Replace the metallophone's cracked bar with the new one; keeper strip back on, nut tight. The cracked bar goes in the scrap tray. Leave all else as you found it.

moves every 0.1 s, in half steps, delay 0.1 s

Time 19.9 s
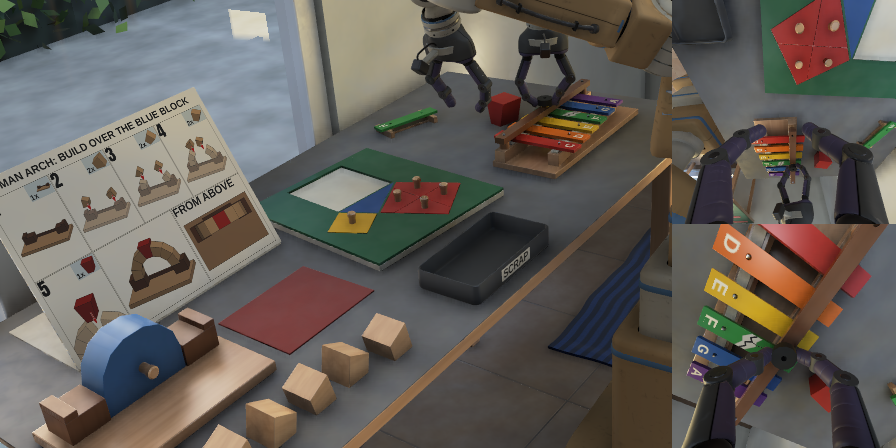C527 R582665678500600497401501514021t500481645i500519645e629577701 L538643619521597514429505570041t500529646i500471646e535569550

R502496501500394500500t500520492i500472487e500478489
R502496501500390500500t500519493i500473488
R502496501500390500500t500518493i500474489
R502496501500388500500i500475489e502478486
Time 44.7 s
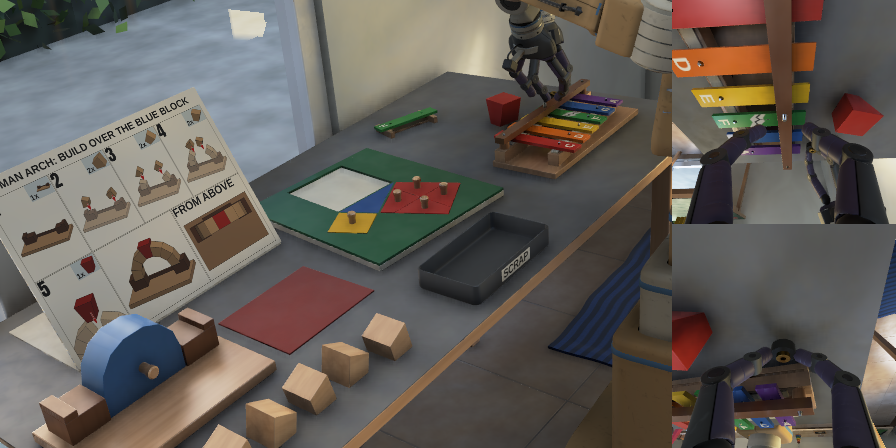C527 R598677716508597479583505556024t500479645i500519645e638587715 L583665676524595518429505570041t500529646i500471646e558583606

Ri500491498
Rt500507498
hold
hold
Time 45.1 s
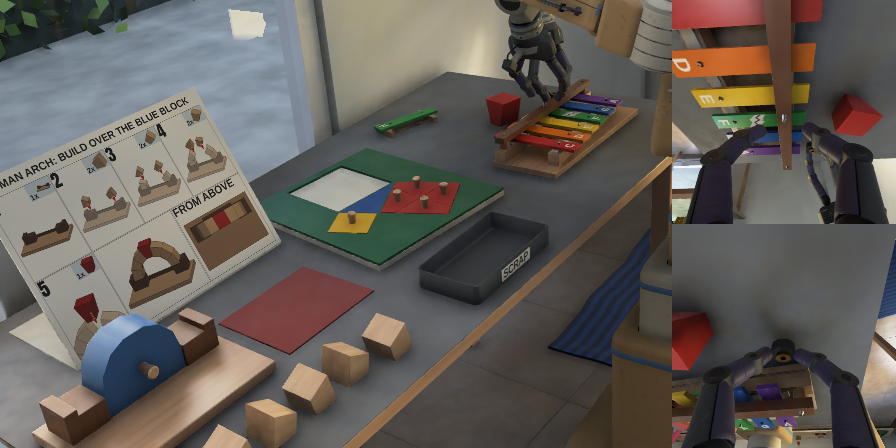C527 R598677716508598479583505555023t500479645i500519646e639587715 L583665676524595518429505570041t500529646i500471646e558583606

R503498497
hold
hold
hold
R501492518518484513500
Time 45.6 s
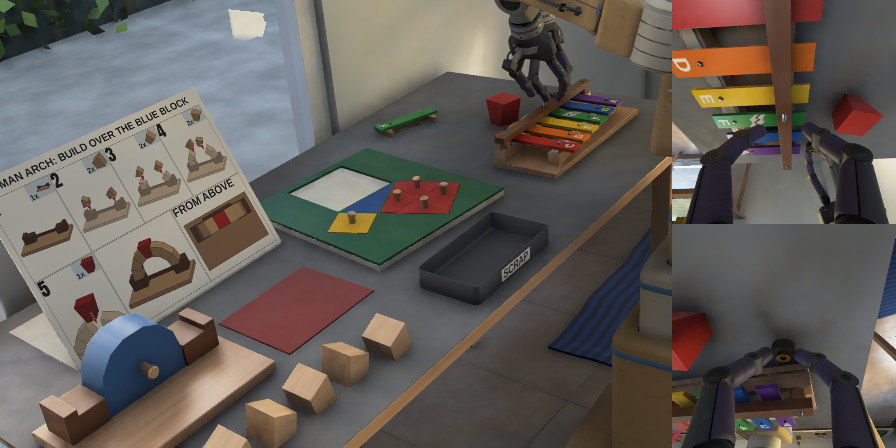C527 R599677716508598479583505555023t500479645i500519646e639587715 L583665676524595518429505570041t500529646i500471646e558583606

R496488538536468527500
R497486542541464531500t500508498i500489496
R497488540538468532500
R497492536535472535500t500509497i500487495
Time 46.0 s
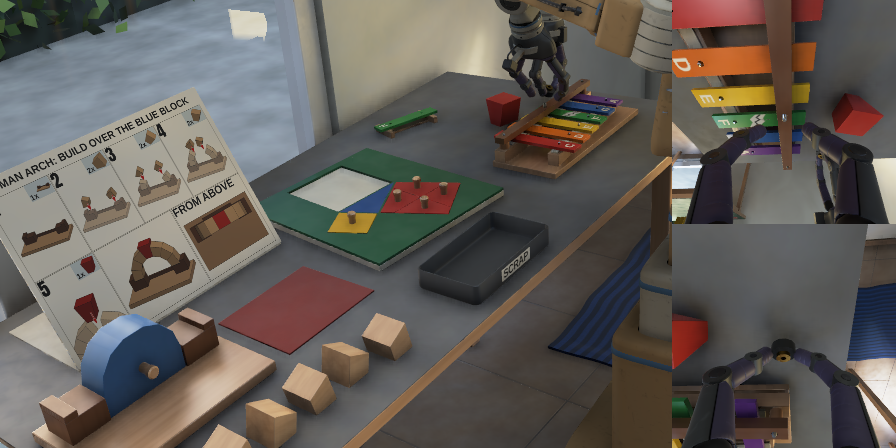C527 R597675726488599507566503575023t500479646i500519646e650580722 L583665676524595518429505570041t500529646i500471646e558583606

R497496531533476539500t500507498i500489496e574518541
R499498528532480541500t500509497i500487495e575538542
R499502526532482542500t500511496i500485494e580544537
R499502522530484542500t500513495i500482493e578552530
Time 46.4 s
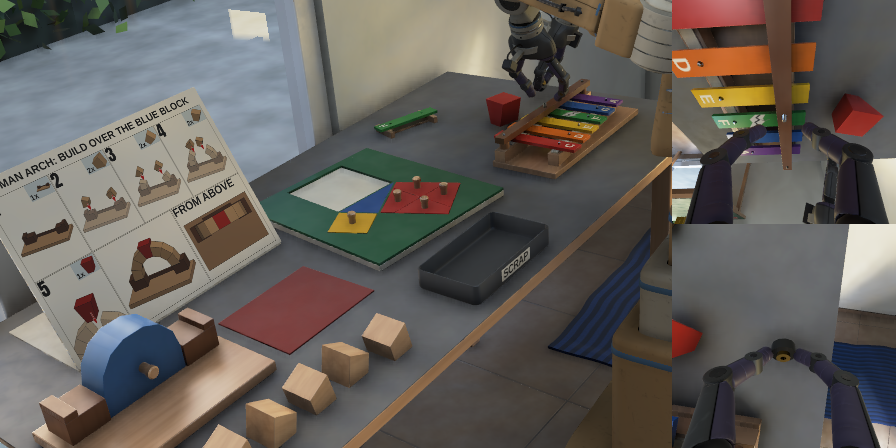C527 R596675733460589523553501585023t500479646i500519645e662584728 L583665676524595518429505570041t500529646i500471646e558583606

R498506519530486542500t500514495i500480492
R499510513527492543500t500515494i500478491
R503514503525498542500e560568509
R505514498522500538500e532564501
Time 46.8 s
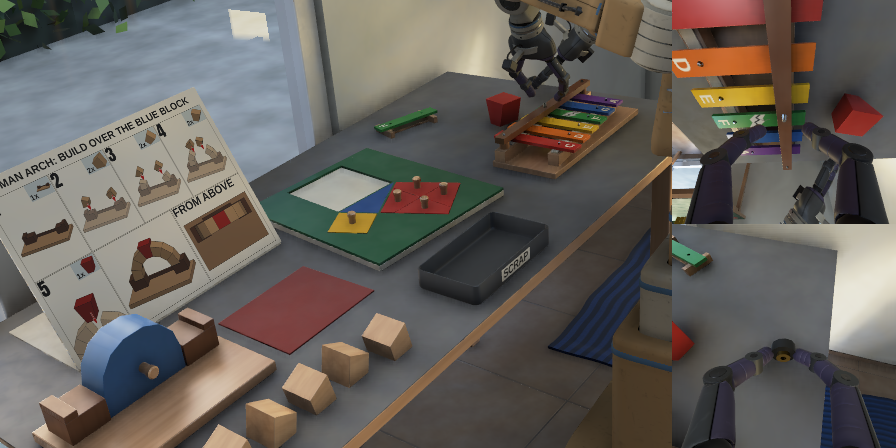C527 R595677737434566535546498589022t500480645i500518645e679596734 L583665676524595518429505570041t500529646i500471646e557583606

R505514498519500532500e484534497
R505512504511500520500e462512496
R500510504507500510500e467508496
R498508499t500511496i500483494e484510497
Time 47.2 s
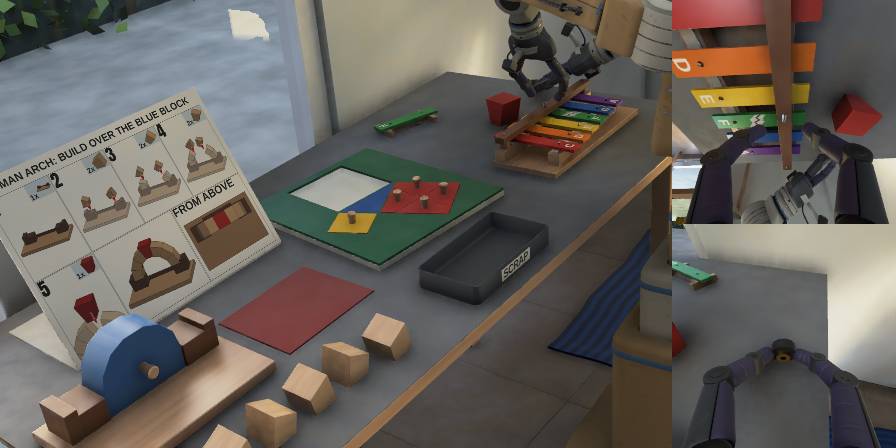C527 R596681737424549542547498588022t500480645i500518645e679603734 L583665676524595518429505570041t500529646i500471646e557583606

Rt500506498i500491497
R501498498
hold
hold
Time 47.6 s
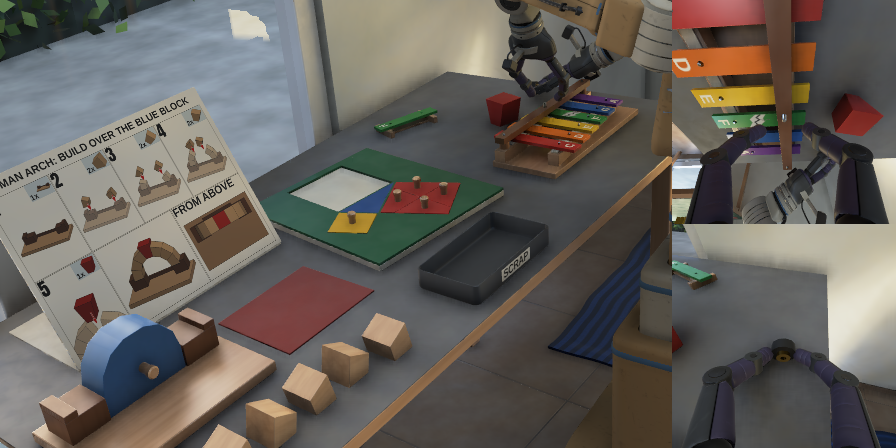C527 R596681737423548543547497588023t500479645i500519646e677604733 L583665676524595518429505570041t500529646i500471646e557583606

hold
Rt500504499i500494498
Rt500501500i500499500
Rt500498500i500502500
Rt500496500i500504500
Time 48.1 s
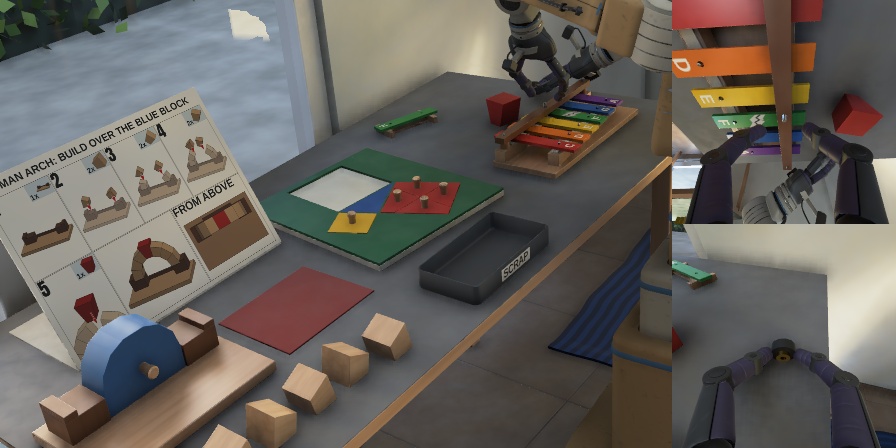C527 R596682738423548542547497588024t500479646i500519646e677604733 L583665676524595518429505570041t500529646i500471646e557583606

Rt500493500i500508500
Rt500493500i500508500
Rt500496500i500506501
hold
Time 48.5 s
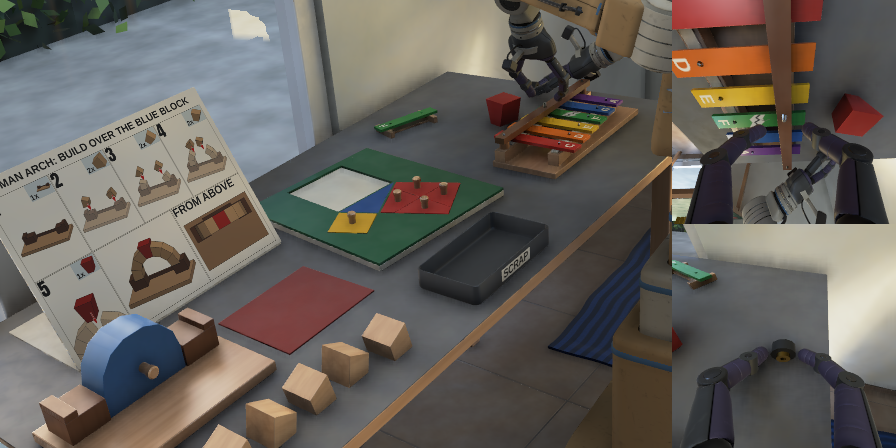C527 R596682738423548542547497588037t500472646i500526646e677604733 L583665676524595518429505570041t500529646i500471646e557583606

R502496496497500497500
R502496496494500489500e510484502
R500496496488498477500
R496494498481498468500e491456500
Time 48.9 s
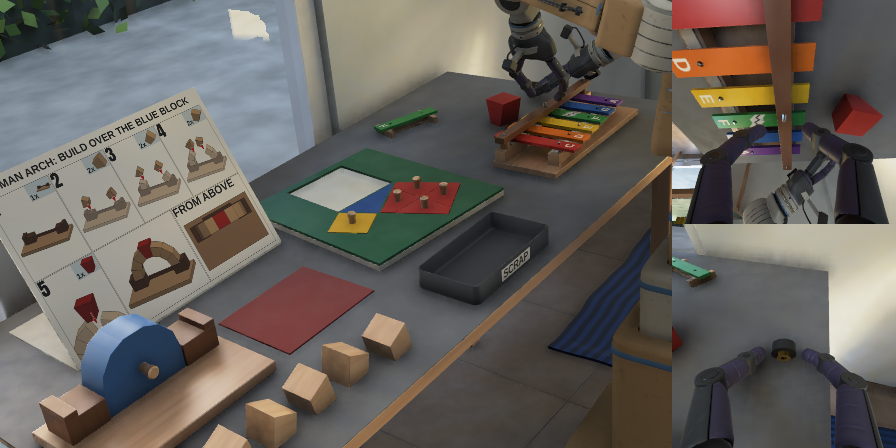C527 R596682737425552541547497588041t500471646i500529647e678602734 L583665676524595518429505570041t500529646i500471646e557583606

R495490502478500460500t500499500i500501500e473458497
R496490505478502455500e455468493
R496490505475502452500
R497490503475502454500
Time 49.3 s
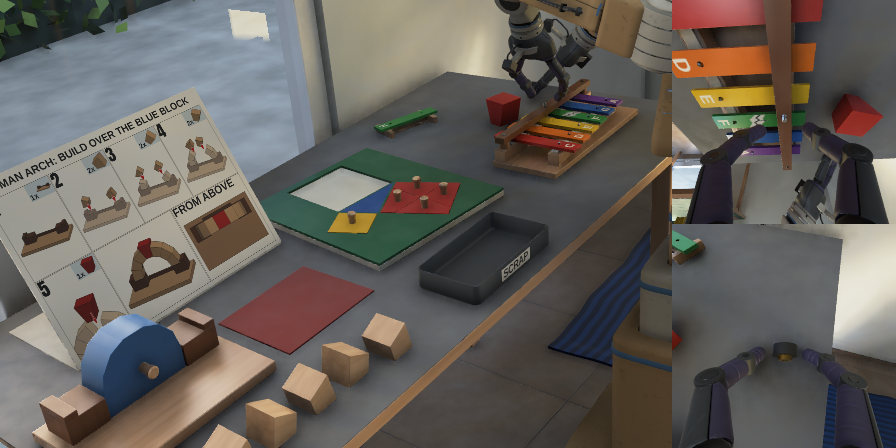C527 R595681738441575531545498589042t500470646i500529647e674595733 L583665676524595518429505570041t500529646i500471646e557583606

R495490502476502455500
R493492501476500455500
R493492501475500454500
R496494500476500455500
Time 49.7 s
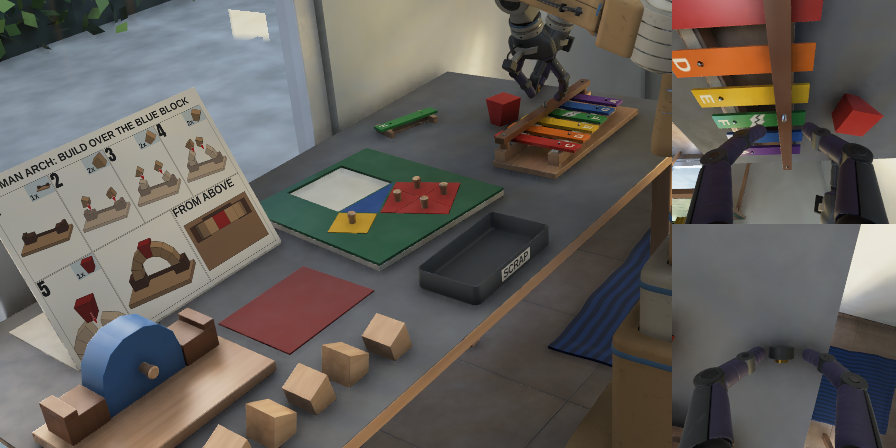C527 R594680739471594516545499589043t500470646i500529647e658588728 L583665676524595518429505570041t500529646i500471646e557583606

R495494498477502457500
R496496498482502466500
R495494498488500477500
R493490495e443550436
